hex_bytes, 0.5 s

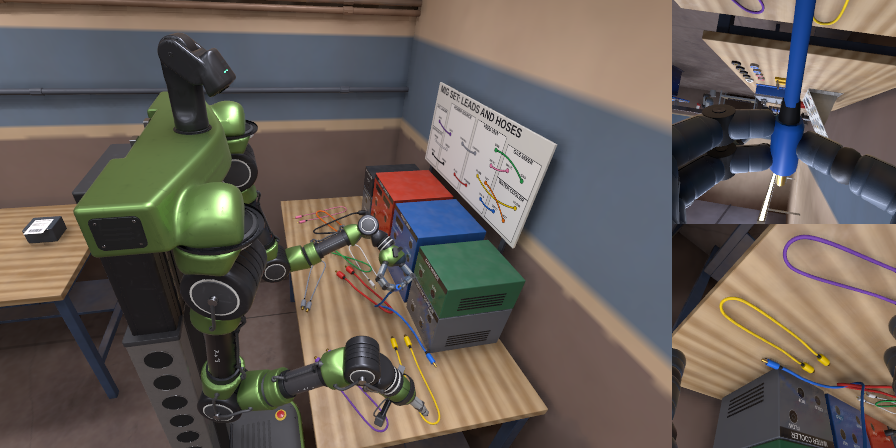R 182 838 483, 17 93 34, -89 0 45, 126, tips 0 -75 145, 12 74 147, -12 74 147. L 230 807 819, 8 50 -86, 99 7 13, 11, tips 0 15 127, 12 -13 130, -12 -13 130. Base. Camera 1061, 2 56 83, 100 -4 0

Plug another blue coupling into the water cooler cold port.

80080080080080080000080080080080080080080080080056D7D45707AE6487AAFFF800800800800800800800800800800800800
